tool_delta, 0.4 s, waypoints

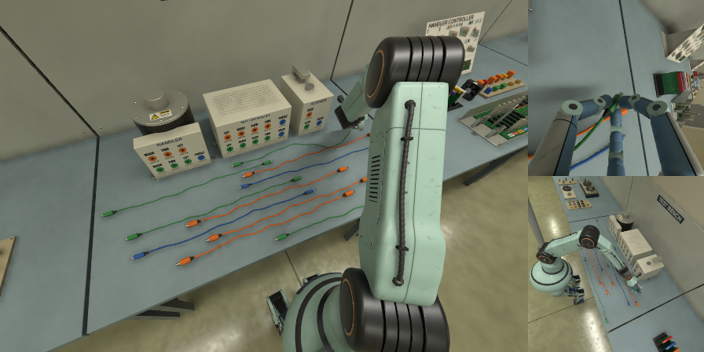R 394 584 701, 47 61 63, 88 -39 -28, 13, tips 0 -15 146, 11 6 145, -13 8 147. Base. Head -22 55. Camera 670, 0 82 57, 100 0 0

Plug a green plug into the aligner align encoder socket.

R474458443535520469487t500503499i500500500m503496498 B500500500
